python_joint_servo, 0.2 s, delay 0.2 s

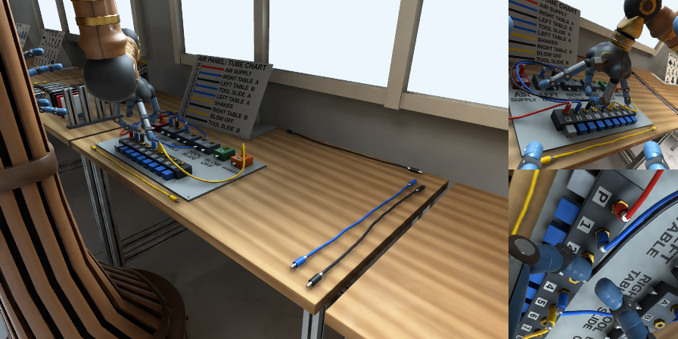R joints -82 -6 24 105 2 -99 73, 308 100 91, 0 0 -100, 97 -24 0, 13, tips 0 -16 163, 144 0 160, 0 16 162, -146 0 157. L joints 13 -56 33 98 126 -90 33, 122 298 244, 84 -55 2, -19 -26 95, 195, tips 0 110 179, 110 0 179, 0 -109 179, -109 0 179. Torso joints 623. Camera -220 -1006 505, 63 64 -44, 72 -70 0
right.servo_j([-1.438, -0.110, 0.411, 1.825, 0.041, -1.727, 1.277])
right.gripper.move(0.013)
right.move_thumb(0.000, -0.016, 0.163)
right.move_index(0.144, 0.000, 0.160)
right.move_middle(0.000, 0.016, 0.162)
right.move_ring(-0.146, 0.000, 0.157)
left.servo_j([0.227, -0.972, 0.576, 1.707, 2.197, -1.567, 0.585])
left.gripper.move(0.195)
left.move_thumb(0.000, 0.110, 0.179)
left.move_index(0.110, 0.000, 0.179)
left.move_middle(0.000, -0.109, 0.179)
left.move_ring(-0.109, 0.000, 0.179)
torso.move(0.623)

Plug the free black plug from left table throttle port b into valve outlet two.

right.servo_j([-1.436, -0.120, 0.409, 1.835, 0.045, -1.727, 1.278])
right.gripper.move(0.002)
right.move_thumb(0.000, -0.010, 0.163)
right.move_index(0.146, 0.000, 0.157)
right.move_middle(0.000, 0.010, 0.163)
left.move_middle(0.000, -0.110, 0.179)
left.move_ring(-0.110, 0.000, 0.179)
